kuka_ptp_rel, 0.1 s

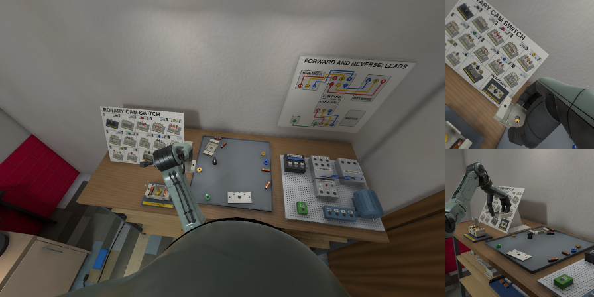R joints -40 9 120 -17 -96 22, 500 289 138, 0 0 -100, 99 17 0, 51, tips 20 23 148, 27 93 150, 5 93 150, -16 87 146. Torso joints 725. Base. Camera 103 15 833, 60 13 -79, 21 -98 0

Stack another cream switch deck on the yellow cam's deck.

PTP_REL {A1 -2.11, A2 0.06, A3 0.23, A4 -1.49, A5 -1.01, A6 1.75}
GRIP(36.0)
